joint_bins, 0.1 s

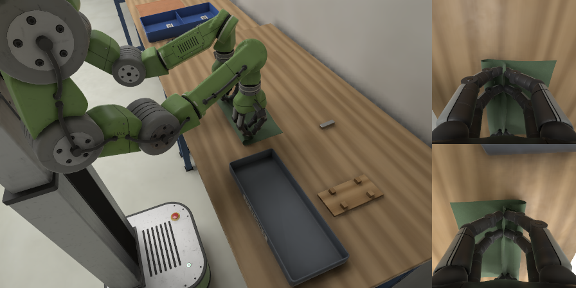R joints -22 -12 60 55 134 128 -24, 468 -37 889, 0 0 -100, -100 -1 0, 0, tips 19 -8 146, 18 7 146, -18 7 145, -18 -9 146. L joints -7 -10 42 78 124 142 -48, 468 151 890, 0 1 -100, 100 1 0, 0, tips 17 5 146, 18 -9 147, -18 -7 146, -18 6 147. Torso joints 775. Base. Camera 203 -609 1498, 18 66 -73, 94 -34 -8

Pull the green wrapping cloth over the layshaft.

128 128 128 128 128 128 128 0 128 128 128 128 128 128 128 128 128 128 128 128 128 128 127 128 129 127 129 0 128 128 128 128 128 128 128 128 128 128 128 128 128 128 128 128
